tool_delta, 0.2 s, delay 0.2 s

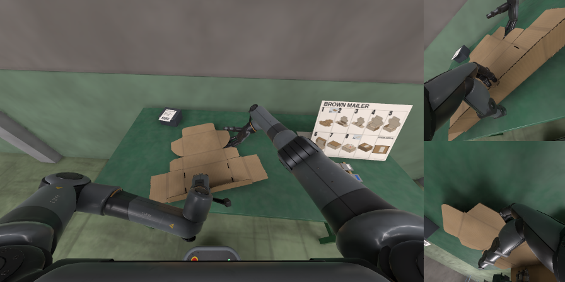R 78 589 553, -99 10 -4, 10 100 0, 96, tips 17 -13 122, 28 98 125, 6 107 125, -18 106 121. L -32 608 244, 0 100 4, 10 4 -99, 64, tips 17 -6 123, 27 -88 125, 6 -86 125, -16 -86 122. Base. Head 0 49. Camera 667, 0 75 66, 100 0 0

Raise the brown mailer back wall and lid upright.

R500500500500500500500t500500500i500498501m500500500r500500500 L491494507494500493504t500502500i500499500m500496500r500497500 B500500500 E499500
